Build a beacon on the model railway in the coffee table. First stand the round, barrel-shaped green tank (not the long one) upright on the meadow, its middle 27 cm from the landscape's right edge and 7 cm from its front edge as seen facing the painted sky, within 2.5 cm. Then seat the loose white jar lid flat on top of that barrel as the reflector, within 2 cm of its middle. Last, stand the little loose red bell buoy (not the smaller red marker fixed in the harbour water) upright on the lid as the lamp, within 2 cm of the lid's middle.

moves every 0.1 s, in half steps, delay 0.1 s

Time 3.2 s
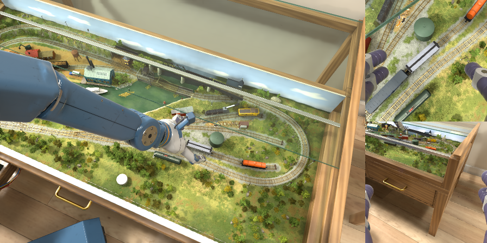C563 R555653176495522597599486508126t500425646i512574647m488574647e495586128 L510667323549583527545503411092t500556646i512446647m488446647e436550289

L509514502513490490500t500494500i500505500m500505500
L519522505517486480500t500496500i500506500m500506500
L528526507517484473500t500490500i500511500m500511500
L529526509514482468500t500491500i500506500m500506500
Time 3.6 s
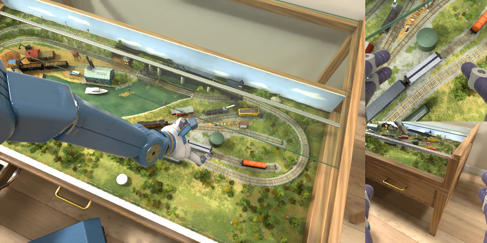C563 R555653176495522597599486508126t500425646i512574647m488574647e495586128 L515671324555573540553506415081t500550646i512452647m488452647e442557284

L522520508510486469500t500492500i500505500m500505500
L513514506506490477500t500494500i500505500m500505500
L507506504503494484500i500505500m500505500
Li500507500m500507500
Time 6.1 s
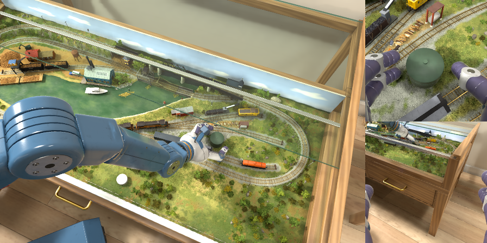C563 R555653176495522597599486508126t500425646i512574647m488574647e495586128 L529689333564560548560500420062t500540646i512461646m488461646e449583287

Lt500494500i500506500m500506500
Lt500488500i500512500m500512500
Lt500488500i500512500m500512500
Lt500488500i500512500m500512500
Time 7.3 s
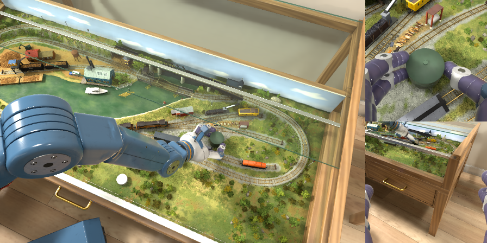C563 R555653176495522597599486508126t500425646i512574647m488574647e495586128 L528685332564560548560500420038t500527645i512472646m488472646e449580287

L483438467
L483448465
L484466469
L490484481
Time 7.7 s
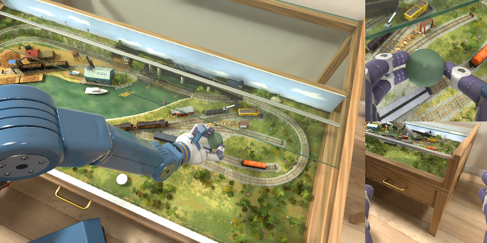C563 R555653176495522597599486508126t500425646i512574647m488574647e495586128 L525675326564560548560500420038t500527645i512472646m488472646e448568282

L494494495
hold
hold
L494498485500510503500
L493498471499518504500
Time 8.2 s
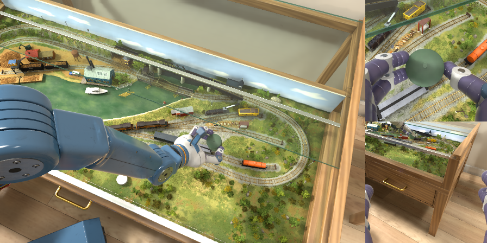C563 R555653176495522597599486508126t500425646i512574647m488574647e495586128 L525675325564560548560500420038t500527645i512472646m488472646e448567281

L489498457498526506500
L486500449499532507500
L487498444498536509500
L489500444496536507500
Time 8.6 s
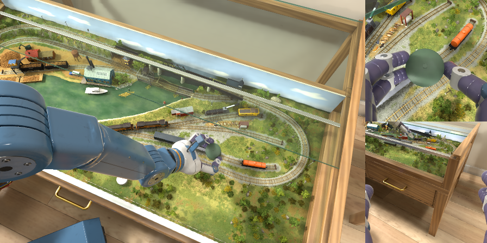C563 R555653176495522597599486508126t500425646i512574647m488574647e495586128 L523675315569564534542502409038t500527645i512472646m488472646e447563280

L489500444496536507500
L486502442496538507500
L486502442497538510500
L485502443497538510500
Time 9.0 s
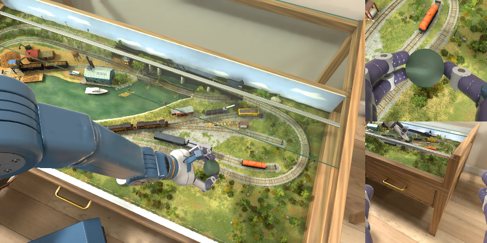C563 R555653176495522597599486508126t500425646i512574647m488574647e495586128 L521676303572568514517502402038t500527645i512472646m488472646e445560280

L487502444498536509500
L484504445499538510500
L485508446502536510500
L486512449502536510500
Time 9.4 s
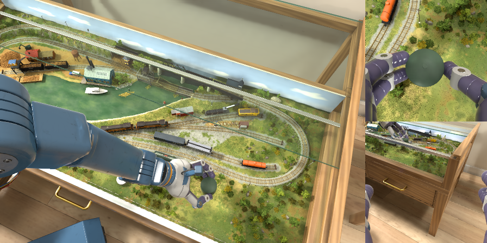C563 R555653176495522597599486508126t500425646i512574647m488574647e495586128 L519677291567574496491503400038t500527645i512472646m488472646e445559279

L490522455501530508500
L494532464500522506500
L499538476500512503500
L502534488
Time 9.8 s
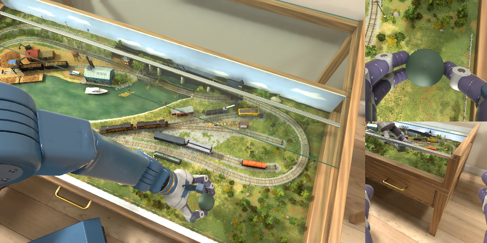C563 R555653176495522597599486508126t500425646i512574647m488574647e495586128 L518682283562577485472503404038t500527645i512472646m488472646e448564277

L500528494
L495522496
L497512497
hold
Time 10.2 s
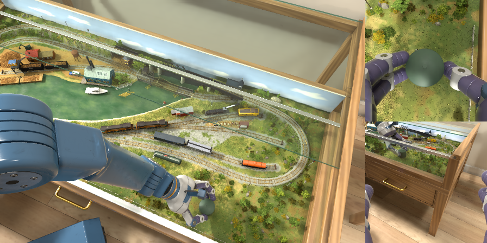C563 R555653176495522597599486508126t500425646i512574647m488574647e495586128 L519688282561577484472503404038t500527645i512472646m488472646e449568278

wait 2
Lt500496499i500504499m500504499
Lt500499500i500501500m500501500
Lt500502500i500498500m500498500
L495498496t500504500i500496500m500496500
Lt500509500i500491500m500491500
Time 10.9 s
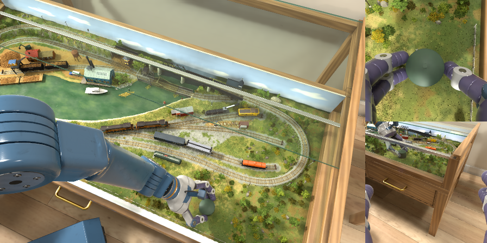C563 R555653176495522597599486508126t500425646i512574647m488574647e495586128 L519688282561577484472503404042t500530645i512470646m488470646e449568278

Lt500509500
Lt500506500i500495500m500495500
hold
hold
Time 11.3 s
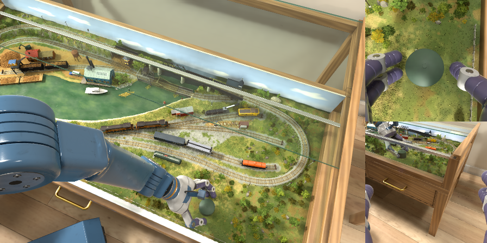C563 R555653176495522597599486508126t500425646i512574647m488574647e495586128 L519688282561577484472503404057t500538645i512464646m488463646e449568278

hold
L486476501
L476456504501498498500
L470452508504486495500
L468462513507474495500
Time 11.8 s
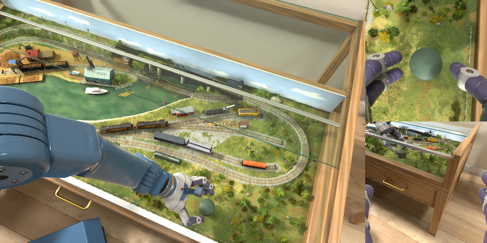C563 R555653176495522597599486508126t500425646i512574647m488574647e495586128 L515682284563577488476505403057t500538645i512464646m488463646e447561277

L465472517508466496500
L464478522508464499500
L461482525509464502500
L461482528509464505500
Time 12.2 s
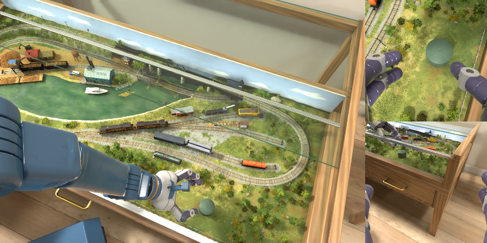C563 R555653176495522597599486508126t500425646i512574647m488574647e495586128 L508677289564576509501511401057t500538645i512463646m488463646e445555270

L461484528508464506500
L461484528505464509500
L459486523504464511500
L456488521501464514500
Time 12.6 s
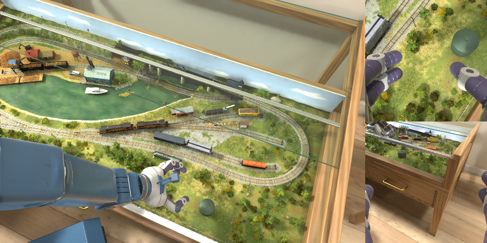C563 R555653176495522597599486508126t500425646i512574647m488574647e495586128 L500674295555579527525515404057t500538645i512463646m488463646e444550263

L451488519498464514500
L446490515496464515500t500499500
L444494511493466518500t500496500i500503500m500503500
L441498508490468518500t500500501i500500501m500500501
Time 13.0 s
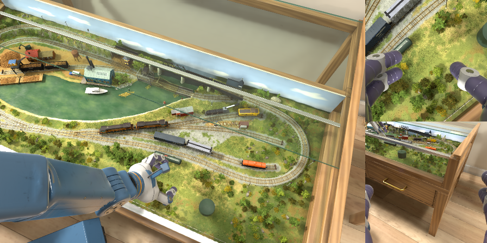C563 R555653176495522597599486508126t500425646i512574647m488574647e495586128 L489672300538585537547517413056t500537645i512464646m488463646e442546259

L440502507487468515500t500497500i500503500m500503500
L437504507484470516500t500499500i500502500
L438504505483470514500t500496499
L435506506480470512500t500497500i500503500m500503500
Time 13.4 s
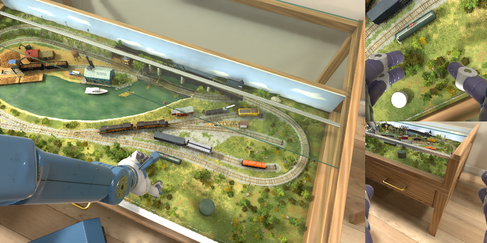C563 R555653176495522597599486508126t500425646i512574647m488574647e495586128 L479672302520592533563513424051t500535645i512466646m488466646e438542264

L434510507478472510500i500502500m500502500
L434510507478474508500i500503500m500503500
L432512506476474506500t500497500
L432510506476474506500t500499500
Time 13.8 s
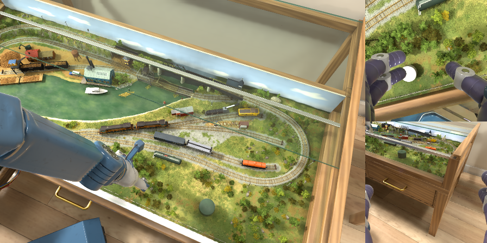C563 R555653176495522597599486508126t500425646i512574647m488574647e495586128 L467673303509598520577506436046t500532645i512469647m488468646e432540279

L445508506482478503500
L456506505486484501500
L473504504
L483502501
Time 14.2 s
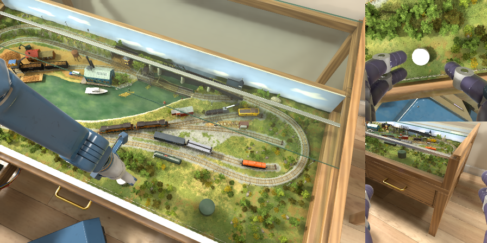C563 R555653176495522597599486508126t500425646i512574647m488574647e495586128 L459675303506599509583500445045t500531645i512469647m488469646e425540292

hold
hold
hold
L490502502500498500500
L489510501500496500500
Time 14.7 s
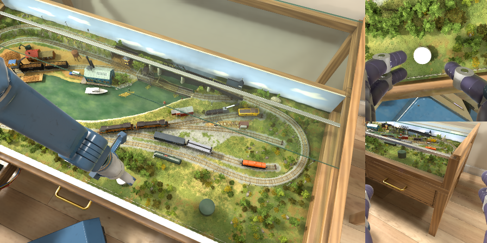C563 R555653176495522597599486508126t500425646i512574647m488574647e495586128 L459674303506599510583500445045t500531645i512469647m488469646e425540292

L484528497500492500500
L481544497500488500500
L481552497499488502500
L481552497498490499500
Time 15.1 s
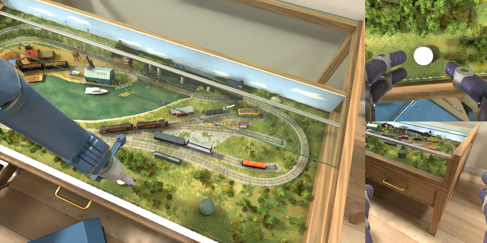C563 R555653176495522597599486508126t500425646i512574647m488574647e495586128 L458681302505599509587501450045t500531645i512469647m488469646e430545293

L484546497500494500500
L487538497
L488528498
L487518497
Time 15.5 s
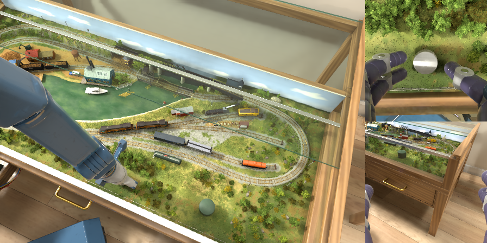C563 R555653176495522597599486508126t500425646i512574647m488574647e495586128 L457689302503600509589501454045t500531645i512469647m488469646e434552294

L487510497
hold
hold
Lt500490500i500511500m500510500
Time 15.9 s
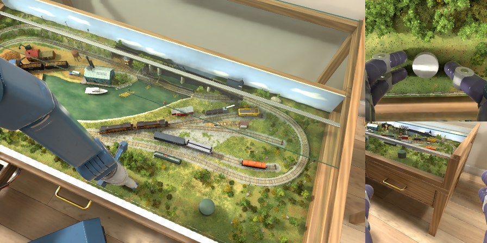C563 R555653176495522597599486508126t500425646i512574647m488574647e495586128 L457690303503600509589501454045t500531645i512469647m488469646e434552294

Lt500488500i500512500m500511500
Lt500488500i500512500m500512500
L490506497500500497500t500495500i500505500m500513500
Lt500499499i500502499m500501499
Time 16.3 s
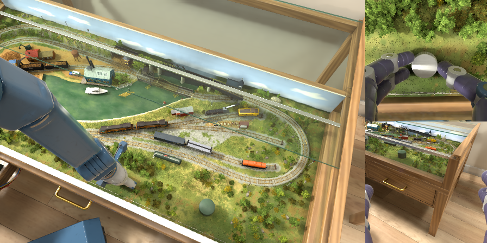C563 R555653176495522597599486508126t500425646i512574647m488574647e495586128 L457690303503600509588502453028t500521646i512478647m488474647e434552294

Lt500496498i500505498m500503499
Lt500492497i500508497m500505498
hold
L490498497m500507499
